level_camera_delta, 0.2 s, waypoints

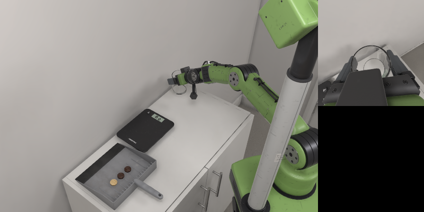R 90 1025 1306, -39 62 69, 87 0 49, 83. Camera 1128, 0 68 74, 100 0 0

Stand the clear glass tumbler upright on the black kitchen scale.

R490500480501500499490
